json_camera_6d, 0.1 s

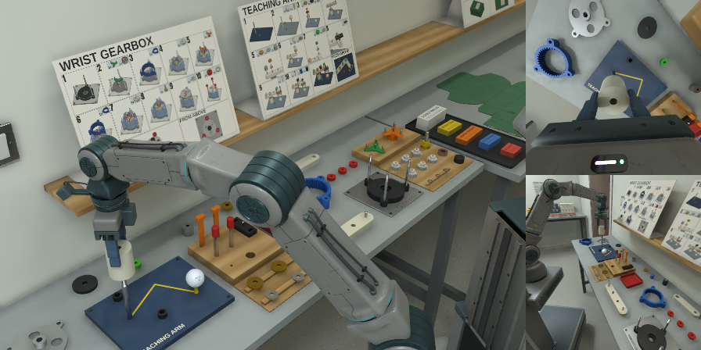R -297 157 1214, 0 84 54, 0 -54 84, 52. Base. Camera 989, 0 -84 -54
{"arm": {"position": [-0.297, 0.157, 1.214], "rotation": [-1.000, -0.001, -0.001, 0.000, -0.536, 0.844], "gripper": 0.052}, "base": [0.000, 0.000, 0.000]}

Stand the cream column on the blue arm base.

{"arm": {"position": [-0.296, 0.167, 1.221], "rotation": [-1.000, -0.001, 0.000, 0.000, -0.537, 0.844], "gripper": 0.042}, "base": [0.000, 0.000, 0.000]}
